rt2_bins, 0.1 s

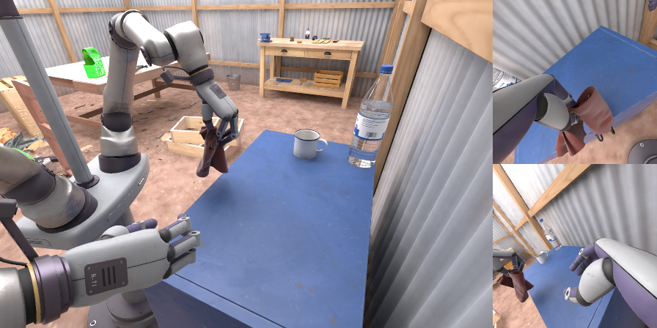R 492 -394 168, -4 88 -48, 100 8 5, 35, tips 16 26 137, 25 77 137, 6 77 137, -14 78 134. L 497 -71 155, -20 6 -98, -93 32 21, 0, tips 12 -49 135, 23 -58 139, 5 -71 138, -12 -56 131. Camera 658 -655 463, -11 83 -54, 99 12 -2

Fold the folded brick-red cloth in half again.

0 128 128 128 128 128 128 170 128 128 128 128 128 128 128 128 128 128 128 128 128 128 128 128 128 128 255 128 128 128 128 128 128 128 128 128 128 128 128
